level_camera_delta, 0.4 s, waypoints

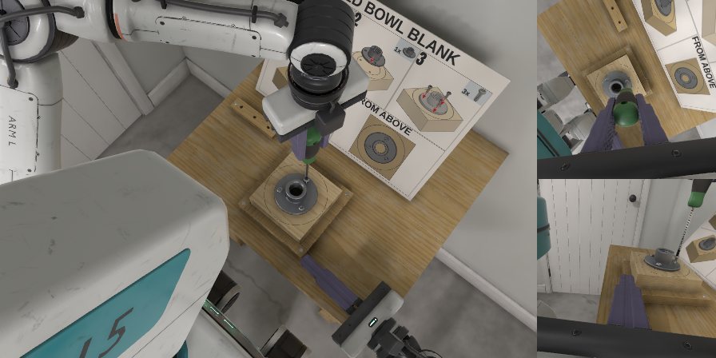R 36 789 115, -69 17 71, 72 0 70, 0. L 36 609 274, 0 100 0, 87 0 49, 31. Base. Camera 1641, -5 94 34, 100 5 0

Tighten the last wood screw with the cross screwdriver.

R500500500 L500506500500500500469 B500500500
